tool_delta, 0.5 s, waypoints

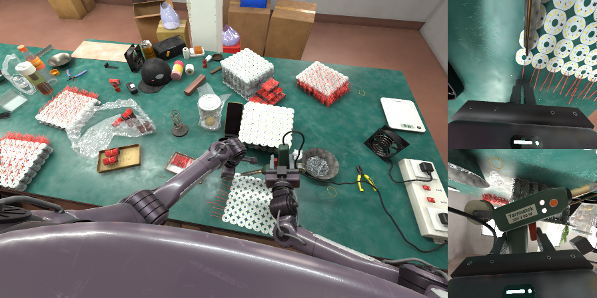R 217 664 371, 17 23 96, -96 26 11, 54. L 4 799 371, -16 99 2, -12 0 -99, 5. Base. Head 12 58. Camera 1566, 0 85 53, 100 0 0

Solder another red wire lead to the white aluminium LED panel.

R499500500500500500491 L492503489500500500505 E500500
